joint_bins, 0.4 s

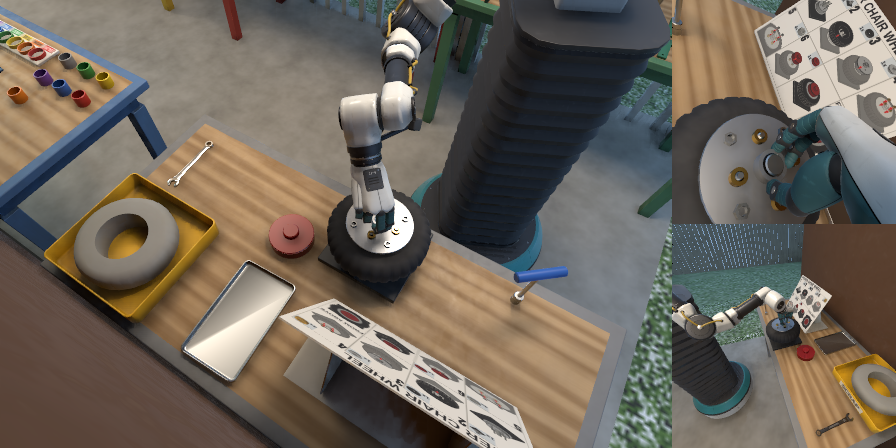R joints 13 38 89 52 -67 -24, 498 -420 140, 2 -1 -100, 93 37 1, 23, tips 14 28 124, 26 69 127, 6 61 125, -10 43 55, -22 42 51. Torso joints 462. Base. Camera 961 -440 887, -51 -7 -86, -13 99 -1

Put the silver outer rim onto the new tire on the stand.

127 126 125 127 131 125 7 128 128 128 128 128 128 128 128 128 128 128 128 128 128 128 128 128 128 128
